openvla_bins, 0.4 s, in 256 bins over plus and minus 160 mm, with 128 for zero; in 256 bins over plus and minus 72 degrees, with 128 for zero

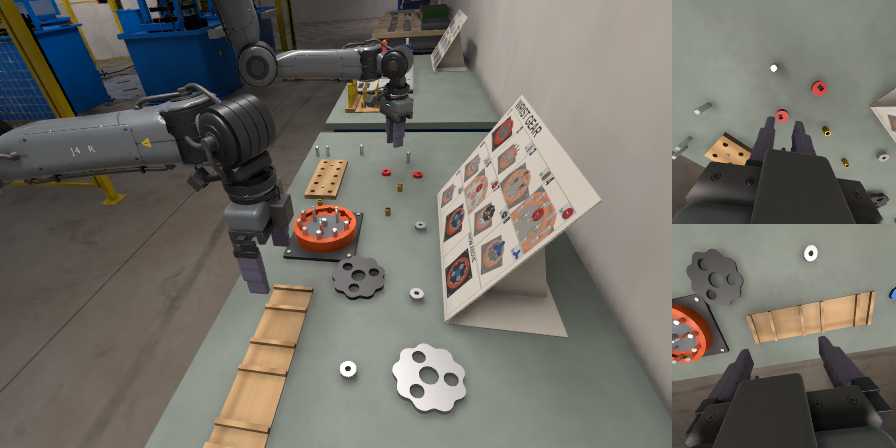R -101 57 525, 7 80 59, -18 60 -78, 94. L 171 -242 986, 7 81 59, 39 52 -76, 27. Base. Camera 506, -7 -80 -59

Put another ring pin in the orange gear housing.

128 128 128 128 128 128 255 164 116 165 128 128 128 72 128 128 128
